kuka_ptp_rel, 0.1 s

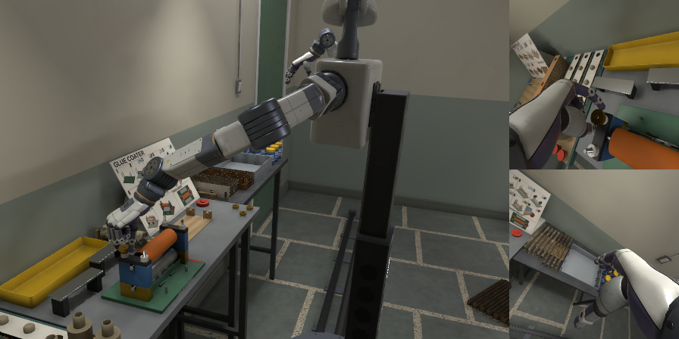R joints 2 70 52 131 87 -112 26, 340 -423 515, 0 0 -100, 100 0 0, 96, tips 15 -12 123, 21 106 124, 4 106 125, -13 107 122, -28 104 102. L joints 31 85 -61 88 43 -45 81, 459 636 162, 0 0 -100, -64 -77 0, 5, tips -1 -32 124, 31 -60 125, 6 -45 69, -10 -42 61, -22 -41 55. Torso joints 903. Base. Camera -241 1412 701, 37 -88 -30, -91 -40 4

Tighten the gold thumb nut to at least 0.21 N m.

R: PTP_REL {A1 -0.01, A2 -0.05, A3 0.03, A4 -0.03, A5 -0.03, A6 -0.02, A7 -0.07}
L: PTP_REL {A1 -0.02, A2 -0.01, A3 0.00, A4 0.07, A5 -0.09, A6 -0.05, A7 0.10}
L: GRIP(13.7)
L: SET_thumb({thumb_x 5.4, thumb_y 3.3, thumb_z 0.0})
L: SET_index({index_x -4.8, index_y -3.1, index_z 0.0})
